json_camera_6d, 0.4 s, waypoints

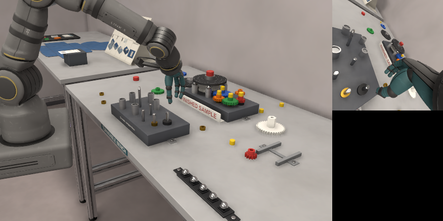R 26 -42 933, -1 92 40, 47 -35 81, 41, tips 13 12 105, 18 65 105, 3 66 105. Base. Camera 457, 0 -92 -40
{"arm": {"position": [0.026, -0.042, 0.933], "rotation": [-0.882, -0.194, 0.430, 0.472, -0.346, 0.811], "gripper": 0.041, "thumb": [0.013, 0.012, 0.105], "index": [0.018, 0.065, 0.105], "middle": [0.003, 0.066, 0.105]}, "base": [0.000, 0.000, 0.000]}

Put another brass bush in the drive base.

{"arm": {"position": [0.074, -0.047, 0.945], "rotation": [-0.692, -0.285, 0.663, 0.721, -0.276, 0.635], "gripper": 0.041, "thumb": [0.013, 0.013, 0.105], "index": [0.018, 0.066, 0.105], "middle": [0.003, 0.065, 0.105]}, "base": [0.000, 0.000, 0.000]}
